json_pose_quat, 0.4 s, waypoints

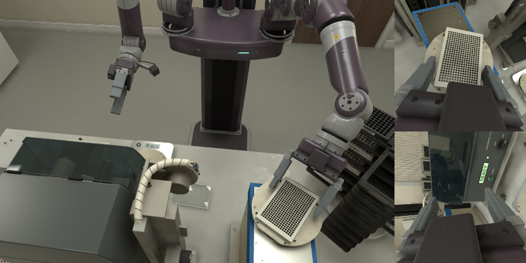R 498 -293 332, 97 -3 -25, -25 -30 -92, 94. L 745 194 344, 63 -41 -66, -54 -84 0, 94. Camera 1043 29 920, -62 -10 -78, -13 99 -2
{"right": {"position": [0.498, -0.293, 0.332], "rotation": [0.353, -0.633, 0.473, -0.501], "gripper": 0.094}, "left": {"position": [0.745, 0.194, 0.344], "rotation": [0.115, 0.874, -0.260, 0.394], "gripper": 0.094}}

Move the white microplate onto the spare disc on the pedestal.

{"right": {"rotation": [0.354, -0.633, 0.473, -0.501]}, "left": {"position": [0.741, 0.194, 0.363]}}
